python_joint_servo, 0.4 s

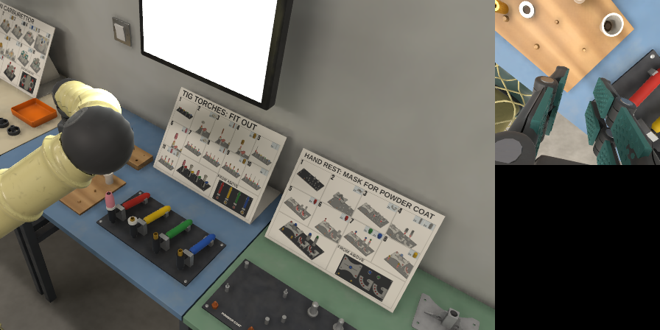R joints 139 36 50 123 -60 -67 38, 586 -114 161, -1 0 -100, 47 -88 0, 32. Torso joints 558. Base. Camera 21 -1010 1026, 66 39 -64, 57 -81 10
arm.servo_j([2.422, 0.636, 0.865, 2.139, -1.039, -1.166, 0.661])
arm.gripper.move(0.032)
torso.move(0.558)
base.move(0.000, 0.000, 0.000)

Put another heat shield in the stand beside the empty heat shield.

arm.servo_j([2.326, 0.492, 0.946, 2.089, -1.047, -1.110, 0.570])
torso.move(0.557)
